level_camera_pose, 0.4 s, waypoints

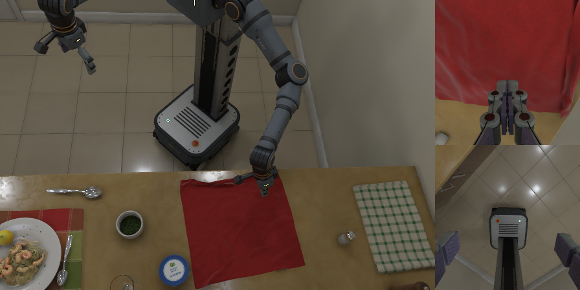R -342 890 718, 0 100 0, -75 0 66, 106. L 273 1229 445, 22 97 -14, -20 18 96, 0. Camera 1295, 7 89 45, 100 -8 0
R415722430500600500425500566106 L568807361522597486480518596000

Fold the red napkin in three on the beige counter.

L561815373516598507479497598000
